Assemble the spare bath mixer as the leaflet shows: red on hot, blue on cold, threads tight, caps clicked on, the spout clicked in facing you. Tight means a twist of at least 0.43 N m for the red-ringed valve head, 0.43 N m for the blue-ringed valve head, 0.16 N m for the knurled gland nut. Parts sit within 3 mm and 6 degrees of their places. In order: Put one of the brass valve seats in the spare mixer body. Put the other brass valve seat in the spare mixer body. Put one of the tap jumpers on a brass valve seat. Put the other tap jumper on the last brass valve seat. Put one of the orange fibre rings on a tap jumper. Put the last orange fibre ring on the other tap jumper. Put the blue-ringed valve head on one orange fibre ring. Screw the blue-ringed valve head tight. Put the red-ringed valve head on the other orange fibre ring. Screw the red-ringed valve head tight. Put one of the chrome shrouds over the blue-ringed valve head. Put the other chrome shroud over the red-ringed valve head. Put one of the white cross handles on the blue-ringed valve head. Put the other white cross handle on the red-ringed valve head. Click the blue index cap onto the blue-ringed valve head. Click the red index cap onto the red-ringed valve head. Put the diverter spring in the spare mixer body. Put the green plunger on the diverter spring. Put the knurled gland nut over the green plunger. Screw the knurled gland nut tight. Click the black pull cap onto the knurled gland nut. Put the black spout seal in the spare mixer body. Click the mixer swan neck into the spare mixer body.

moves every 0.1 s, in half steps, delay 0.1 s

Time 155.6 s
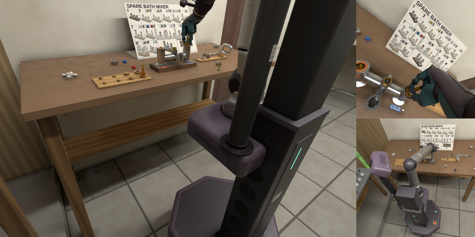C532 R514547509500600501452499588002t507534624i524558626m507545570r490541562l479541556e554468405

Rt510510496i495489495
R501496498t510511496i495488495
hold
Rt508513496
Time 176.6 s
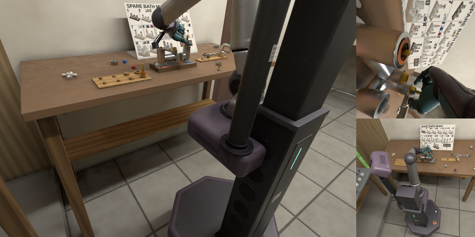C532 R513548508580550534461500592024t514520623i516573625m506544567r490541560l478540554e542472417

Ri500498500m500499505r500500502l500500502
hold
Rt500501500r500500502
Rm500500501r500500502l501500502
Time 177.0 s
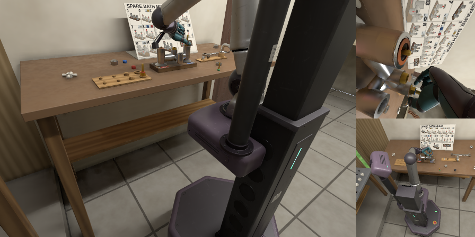C532 R513548508580550534461500592021t515522624i515571625m506543573r490541564l478540558e542472417

hold
Rr500499501
Rr500499501
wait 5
R495494497
R488488493
R476482487
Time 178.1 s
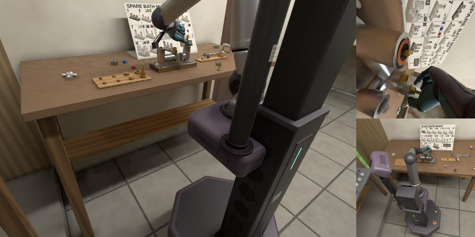C532 R512548508580550534461500592020t515522624i515572625m506543574r490540566l479539560e541472417

R470476484
R468476485
R473480488
R484486491
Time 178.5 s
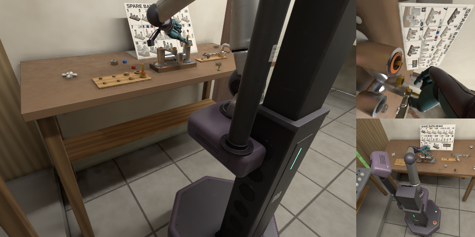C532 R508545506580550534461500592020t515522624i515572625m506543574r490540566l479539560e541472417

hold
hold
hold
hold
R507496494500480500500
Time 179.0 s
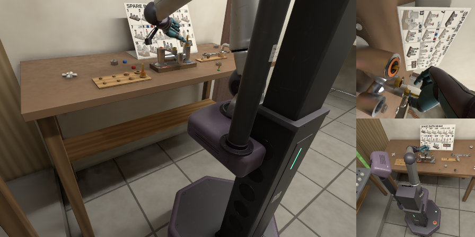C532 R506544505580550534461500592020t515522624i515572625m506543574r490540566l479539560e540472417

R514498489500462500500
R518496481500446500500
R520498481500442502500
R526502488500440502500
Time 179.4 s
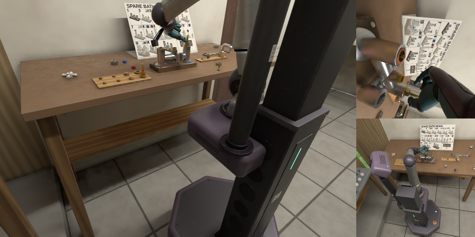C532 R507544504572550549443500582020t515522624i515572625m506543574r490540566l479539560e546470412

R530510495500442500500
R532516507500456500500
R530518516
R525516521
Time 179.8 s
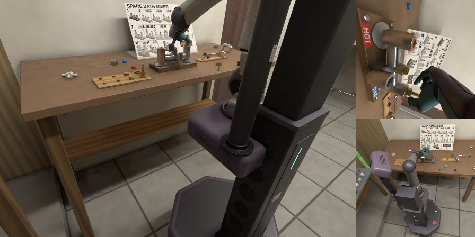C532 R511546504555549568422500563020t515522624i515572625m506543574r490540566l479539560e556468401

R519512518
R513506511
hold
hold
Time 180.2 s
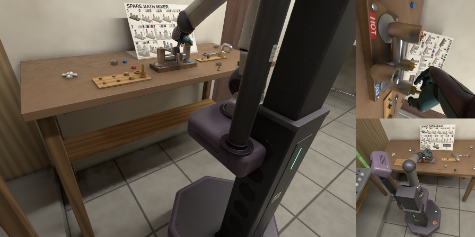C532 R513548507553550569421500561020t515522624i515572625m506543574r490540566l479539560e556468402

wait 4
R500492500
hold
hold
hold
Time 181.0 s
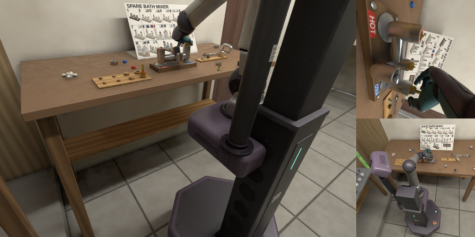C532 R513548507553550569421500561020t515522624i515572625m506543574r490540566l479539560e556468402

hold
Rt500505500i500496500
hold
Rt500505500
Rt500504500i499496500
Rt500504500i500496500
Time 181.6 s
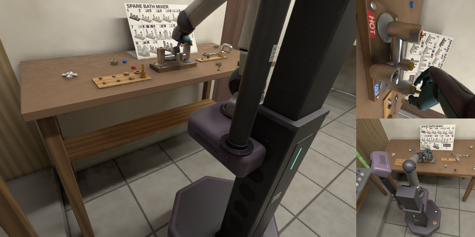C532 R513548507553550569421500561014t515527624i515568625m506543574r490540566l479539560e556468402

Rt500504500i500496500
Rt500504500i500495500
Rt500499500i500496500
Rt500499500i500495500
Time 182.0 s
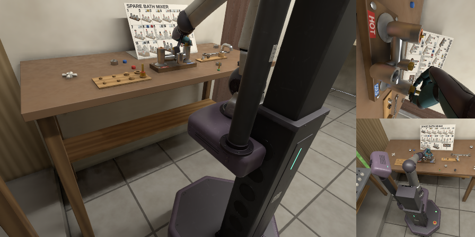C532 R513548507553550569421500561008t515530625i515564625m506543574r490540566l479539560e556468402

Rt500502499i500499499
Rt502523492i503480492m500500499r500500498l500500499
Rt505541480i508463479m500500497r500500497l500500497
R502496500t508551468i511454467
Rm500500497r500500497
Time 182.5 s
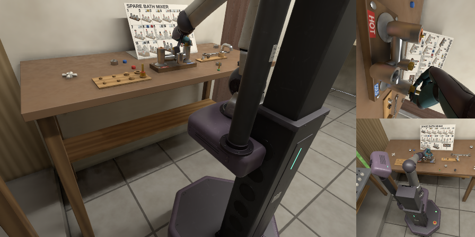C532 R513548507553550569421500561004t515532624i516560625m506544573r490540564l479540558e556468402

Rt507548469m500500497r500500497l501501498
Ri511453467m500500497l501501498
Rt507546470i511452466m500500497r500500497l501501498
Rt507545471m500500497l500500498
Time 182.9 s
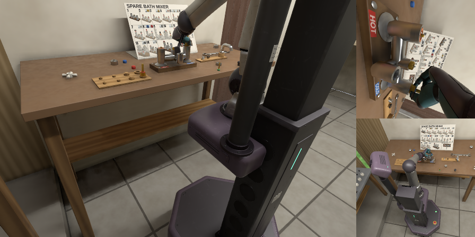C532 R514548507553550569421500561002t515535623i515562625m506544569r490540561l479540555e556468402

R497494503500504500500m500500497r500501497l500500498
R495494503500514500500
R495496505500524500500m500500497r500501498l500501498
R493496506500532500500
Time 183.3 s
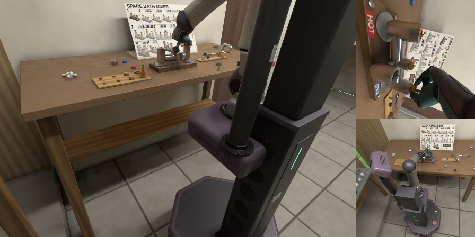C532 R514548507556550567423500564002t515535623i516562624m507544566r490541558l479541553e556468402

R493496506500536500500
R493496506498538500500i511453467m500501499r500501499l500501499
R495496505498538500500
R495496505500536500500t508547469i510454468m500501499r499501499
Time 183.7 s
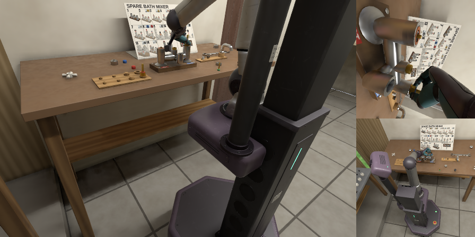C532 R513548508567550555437500578003t514534624i516560623m507544563r490541557l478542551e551469408

R497494505500534498500t509548469i510455470r499502499
R497494505500532498500
R497494503500528500500
R499494502500524500500t511549468i510456471
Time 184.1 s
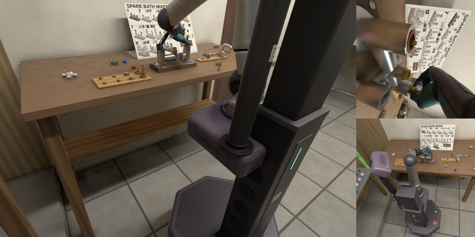C532 R513548508576550542451500587004t513533624i516560623m507545563r490543556l478542551e545470414

R499494502500522500500
R499494502500518498500
R500494502500514498500
hold
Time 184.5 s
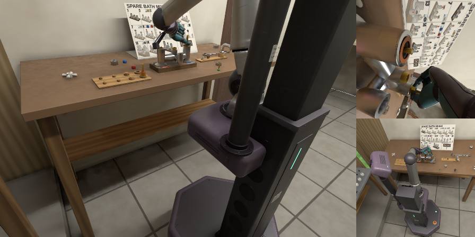C532 R513549508579550535460499592004t512533624i516559623m507545563r490543556l478542551e542471417

R500494500t513550467i510457473
hold
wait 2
Rt506529488i504476490
Rt500499500i500499500
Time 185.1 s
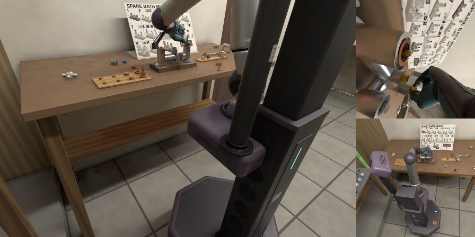C532 R513549508580550534461499592004t512532624i516559623m507545562r490543556l478542551e541472418

Rt500498500i500502500
R501494498498504500500t500497499i499505500
R504496499t501489499i499511501m500499503r500499502l500499501
Rt503489500i499515502m500499506r501496503l501498504
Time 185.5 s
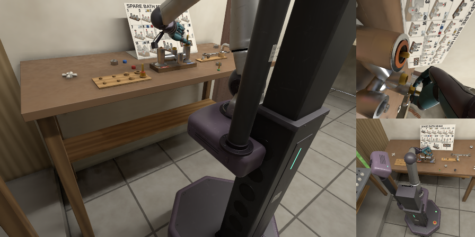C532 R513548508580550532463500593013t512526624i516565623m507545563r490543556l478542551e541472418

Rt503494500i499510502m500500507r500499505l500499503
Rt502500500i500501501m500500506r500499503l501498505
Rt501503500i500496500m500500505r500500506l500500503
Ri500497500m500499504r500499505l500500503
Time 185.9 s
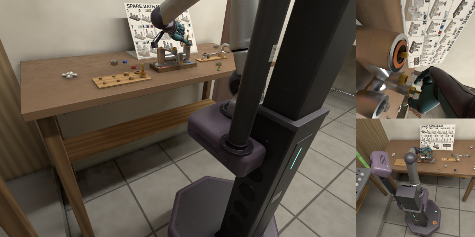C532 R513548508580550532463500593023t515520624i515573625m507544570r490541561l478540556e541472418

Rr500500504l500500502
Rr500500502
hold
Rr500500501l501500501
hold
Rm499500501
Rl500499501
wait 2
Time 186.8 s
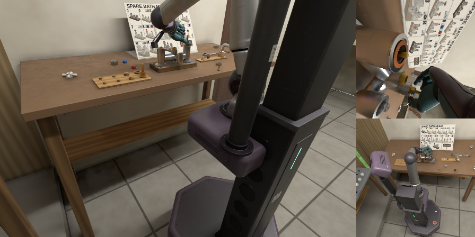C532 R513548508580550532463500593020t515522624i515571625m506543574r490540566l478539560e541472418

R502498500
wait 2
R490490494
R474480486500502502500
R452466470496504511500
R435454451491508525500
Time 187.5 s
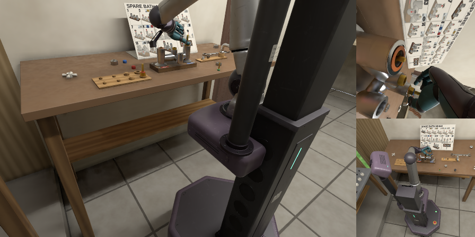C532 R510547507580551531464500593020t515522624i515571625m506543574r490540566l478539560e540472418

R414456430485514542500
R399464409481518558500
R389476394481520566500
R385486387479520570500
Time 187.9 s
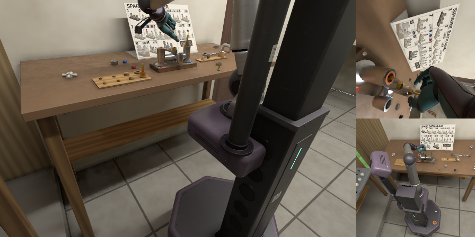C532 R496542496568570522470499596020t515522624i515571625m506543574r490540566l478539560e541471415

R388498380482522572500
R393508377482522574500
R403520375484522573500
R415530374488520571500
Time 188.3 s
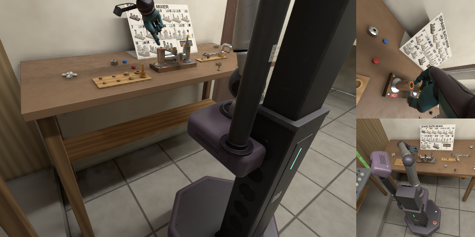C532 R477543476538592508482499598020t515522624i515571625m506543574r490540566l478539560e543470411

R440542383490518562500
R463550396493514551500
R490550420496510534500
R506542445496506519500
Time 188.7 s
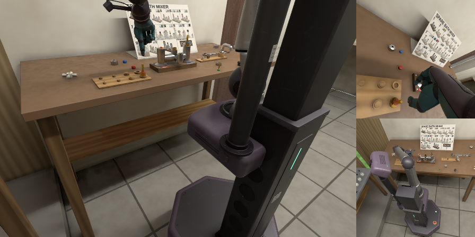C532 R466550458506600501491500600020t515522624i515571625m506543574r490540566l478539560e548469406

R510526471498504509500
R509512488499502504500
hold
R504500499
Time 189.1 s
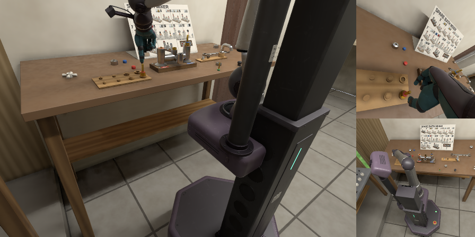C532 R466555453500600500494500600020t515522624i515571625m506543574r490540566l478539560e550469404

hold
hold
R502520500
R504542499
R503560497
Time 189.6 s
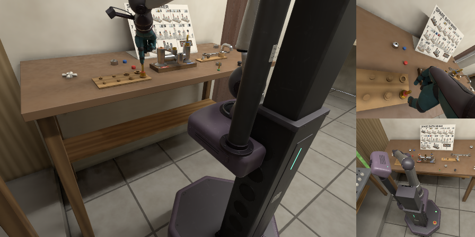C532 R466557453500600500493500600020t515522624i515571625m506543574r490540566l478539560e550469404

R504564499
R504554499
R504542499
hold
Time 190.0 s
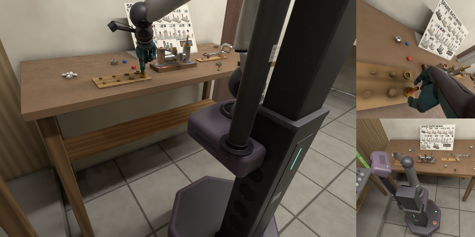C532 R467567453500600500493500600020t515522624i515571625m506543574r490540566l478539560e546469407

R502510500
hold
hold
hold
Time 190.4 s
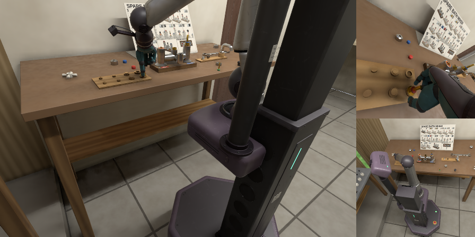C532 R467569452500600500493500600020t515522624i515571625m506543574r490540566l478539560e544470408

Rt500504500i500496500
hold
Rt500504500i500496500
Rt500503500i500496500
Rt500503500i500496500
Rt500503500i500496500
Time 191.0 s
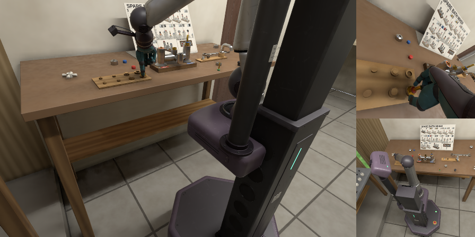C532 R467569452500600500493500600013t515527624i516567625m506543574r490540566l478539560e544470408

Rt500503500i500495500
Rt500503500i500495500
Rt500503500i500495500
Rt500501500i500497499
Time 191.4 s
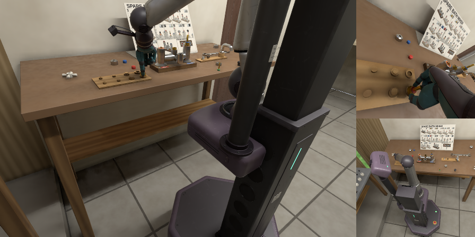C532 R467569452500600500493500600008t515530624i516562626m506543574r490540566l478539560e544470408

Rt500509497i501490496m500500498r500500498l500500498
Rt501517495i502484494m501500497r500500497l501500497
Rt502519493i503482493
Rt502519494m500500497r500500497l501501497
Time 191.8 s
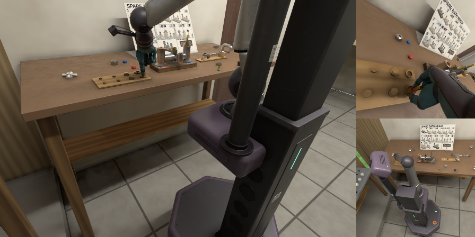C532 R467569452500600500493500600005t515531624i516560625m506543572r490540564l479539558e544470408

Rm500500497r500500497
Ri503482493m500500497l501501498
Rm500500497r500500497l500500498
R502488500
R504478499m500500497r500501497l500500498
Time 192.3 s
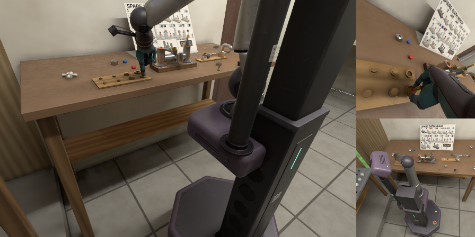C532 R467569452500600500493500600005t515531624i516560625m507544568r490540560l479540554e545470408

R504464501
R505452505500498500500m500500497r500501498l500501498
R509438512500496500500
R511426522500494500500
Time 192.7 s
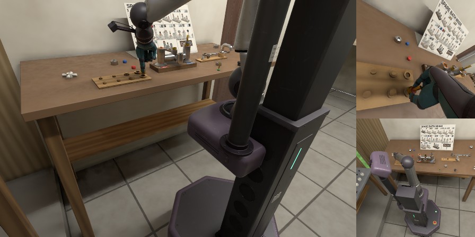C532 R467565453500600500493500600005t515531624i516560625m507544566r490541558l479540552e547469406

R519418537500490500500m500501498r499501499l500501499
R529412553500484500500
R537412571500478500500
R546412590500472500500r500501499
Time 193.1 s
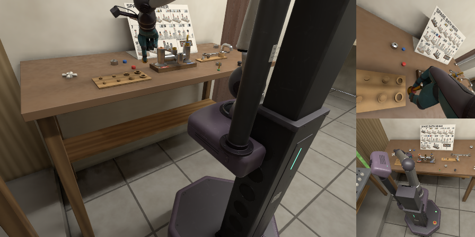C532 R469553457500600500488500599005t515531624i516560625m507545563r490542557l478542551e553468403

R554422609500468500500
R560434617502466501500
R559460614502466501500
R552484601502470501500
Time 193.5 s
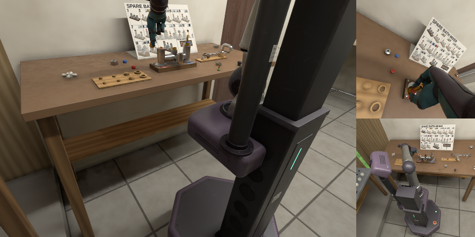C532 R476541473501600499473501596005t515531624i516560625m507545563r490543556l478542551e558468399

R538508573502478500500
R525520546
R513518522
hold
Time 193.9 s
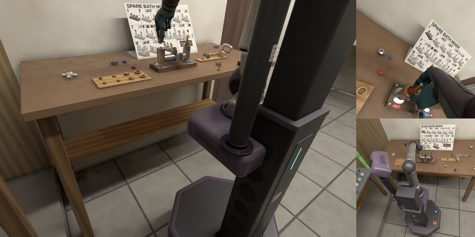C532 R483541486500600500460500592005t515531624i516560625m507545563r490543556l478542551e557468401

hold
hold
hold
hold
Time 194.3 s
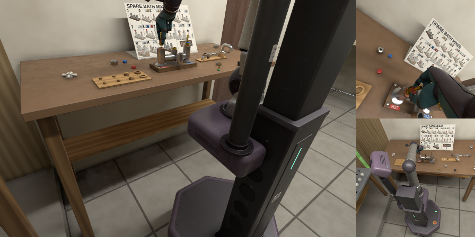C532 R483543487500600500459500591005t515531624i516560625m507545563r490543556l478542551e556468401

hold
hold
R500492500500498500500
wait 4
R502496500
hold
R502500500
R502502500
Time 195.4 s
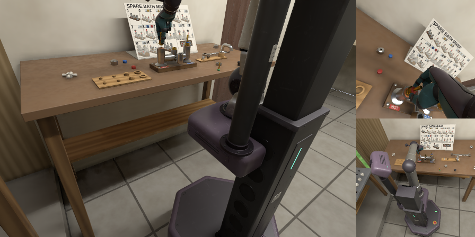C532 R483543488501600500458500591005t515531624i516560625m507545563r490543556l478542551e556468401

R502506500
R502508500
R502506500
R502504500
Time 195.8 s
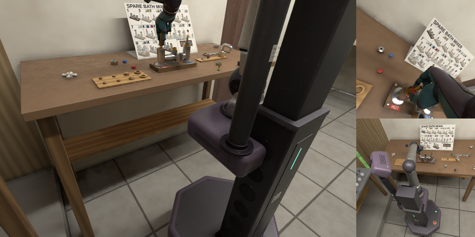C532 R483545488501600500458500591005t515531624i516560625m507545563r490543556l478542551e556468402

hold
R502500500t502519493i503483494
R502500500
R502500500
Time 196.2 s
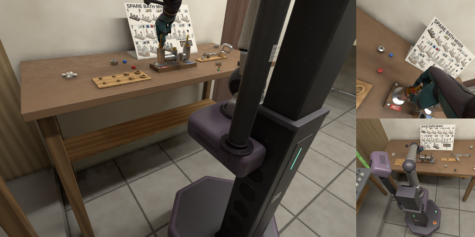C532 R483546488501600500458500591005t515531624i516560625m507545563r490543556l478542551e556468402

R502500500
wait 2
Rt501511497i502489497m500500501r500500501
Rt500500499i500500499m500500502l500500501
Rt500495500i500505500m500500503r500499502l500499502
Rt496496500i503504500r500499502
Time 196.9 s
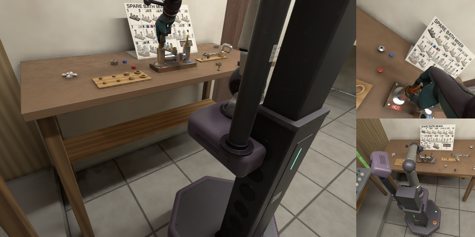C532 R483546488500600500458500591006t515531624i516561625m507545564r490542557l478542551e556468402

Rt491499500i508501500m500500503r500499502l501499502
Rt488504500i512496500r500500502l501500502
Rt489507500i511494500r500500502
Rt496508500i505493500m500500501
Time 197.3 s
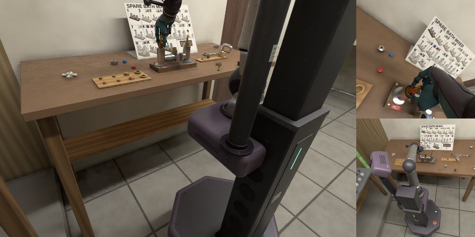C532 R483547488501600500458500591010t507529624i524563625m507545567r490541559l478541554e556468402

Rt503510499i497490498m500500501r500500501l500500501
Rt509512498i493488496m500500502
Rt511508499r500500501
Ri495490497
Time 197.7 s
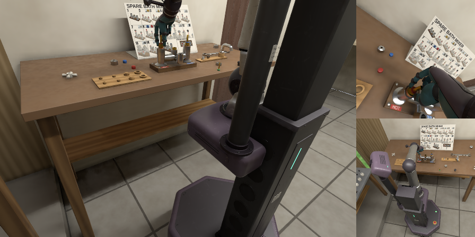C532 R483547488500600500458500591000t504538623i527557625m507545568r490541561l478541555e556468402

Ri495490497
Rt510507498i495490496
Rt510508497i494490495l500500501
Rt511509496
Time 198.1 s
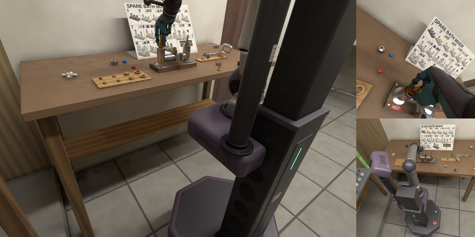C532 R483546488500600500458500591001t506535624i525558626m507545569r490541561l478541555e556468402

Rt511511496i495489495
Rt510512496
Rt509513496
Rt504500500i497500500
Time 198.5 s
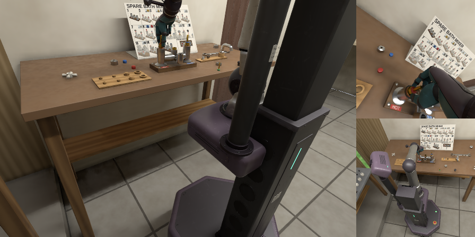C532 R483547488500600500458500591005t512532624i518560625m507545569r490541561l478541556e556468402

Rt503498500i498502500r500500501
Rt503496500i498504500m500500501
Rt500497499i501503499
Rt494499500i506502500
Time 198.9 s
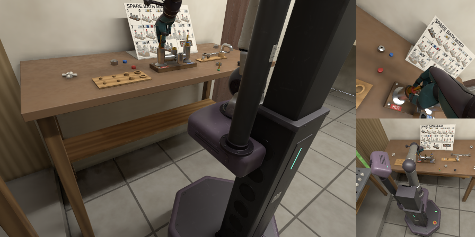C532 R483547488500600500458500591009t516529624i515562625m507545569r490541562l478541556e556468402

Rt488503500i511498500
Rt486506500i512495500
Rt492507500i508493500
Rt500509499i501491499
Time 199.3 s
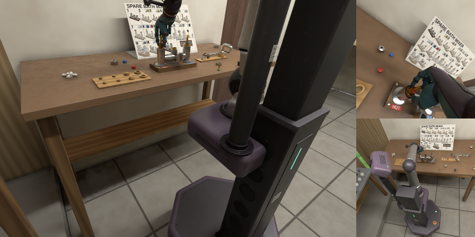C532 R483547488501600500458500591006t503531624i527561625m507545570r490541562l478541556e556468402

Rt507511498i495488497
Rt510512498i493487496
Rt510507499i494490497
hold
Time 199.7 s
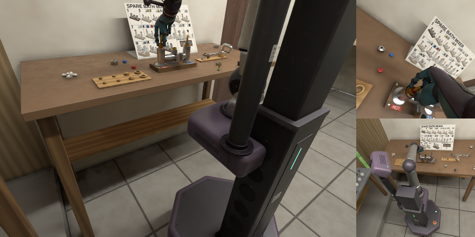C532 R483547488500600500458500591000t504537623i527556625m507545570r490541562l478541556e556468402

R504496499t510507498i495490496
Rt511508497i495490495
Ri495489495
Rt511511496i495489495
